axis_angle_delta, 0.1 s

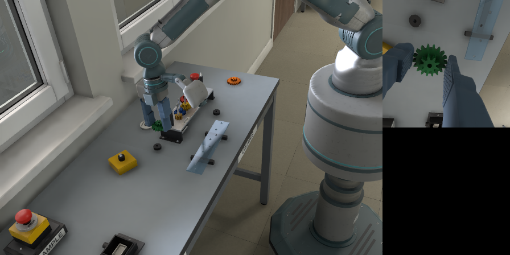R 390 517 148, -10 -1 -100, -97 -22 10, 47. Base. Camera -342 1108 858, 57 -55 -61, -73 -68 -8

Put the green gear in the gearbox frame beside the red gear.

position: 2.1 -4.9 0.9; rotation: -0.23 -0.13 0.97 1.6; gripper: 4.1
